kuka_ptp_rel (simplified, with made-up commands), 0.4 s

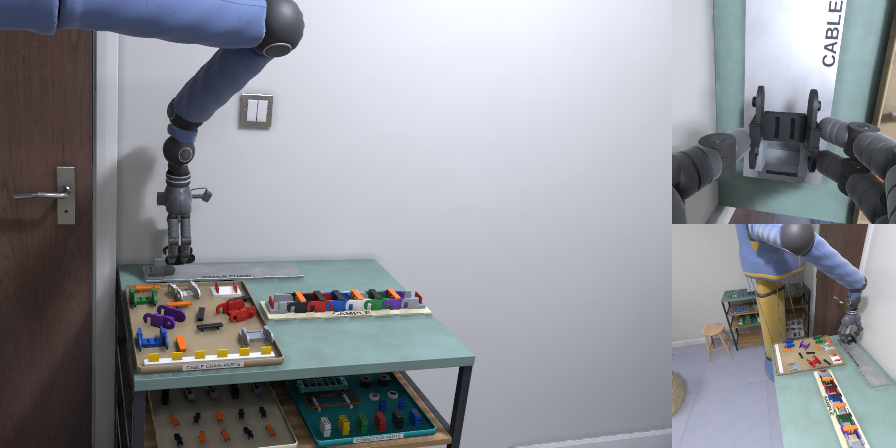R joints 90 31 -123 102 -52 -11 -72, 722 -135 76, 9 7 -99, -63 -77 -11, 52, tips 0 -38 176, 15 37 178, -15 37 178. Torso joints 905. Base. Camera -618 -1371 717, 83 48 -29, 52 -85 10

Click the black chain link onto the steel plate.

PTP_REL {A1 -0.63, A2 -0.66, A3 0.00, A4 -0.97, A5 0.03, A6 0.17, A7 -0.14}
GRIP(37.2)
